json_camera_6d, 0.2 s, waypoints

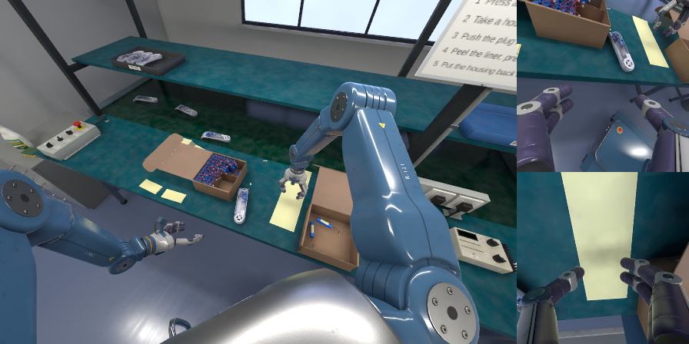R 152 95 863, -2 70 71, 92 29 -26, 51, tips 0 -35 145, 12 33 146, -12 33 146. L -262 227 721, 52 -2 85, 84 19 -51, 89, tips 0 56 146, 12 -51 147, -12 -51 147. Camera 1551, 1 -63 -77
{"right": {"position": [0.152, 0.095, 0.863], "rotation": [0.391, -0.647, 0.655, 0.920, 0.293, -0.260], "gripper": 0.051, "thumb": [0.000, -0.035, 0.145], "index": [0.012, 0.033, 0.146], "middle": [-0.012, 0.033, 0.146]}, "left": {"position": [-0.262, 0.227, 0.721], "rotation": [0.150, -0.982, -0.114, 0.842, 0.187, -0.506], "gripper": 0.089, "thumb": [0.000, 0.056, 0.146], "index": [0.012, -0.051, 0.147], "middle": [-0.012, -0.051, 0.147]}}

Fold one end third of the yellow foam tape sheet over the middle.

{"right": {"position": [0.152, 0.097, 0.867], "rotation": [0.390, -0.647, 0.655, 0.920, 0.293, -0.259], "gripper": 0.054, "thumb": [0.000, -0.036, 0.145], "index": [0.012, 0.035, 0.146], "middle": [-0.012, 0.035, 0.146]}, "left": {"position": [-0.237, 0.250, 0.734], "rotation": [0.179, -0.955, -0.237, 0.780, 0.285, -0.557], "gripper": 0.082, "thumb": [0.000, 0.053, 0.146], "index": [0.012, -0.046, 0.147], "middle": [-0.012, -0.046, 0.147]}}
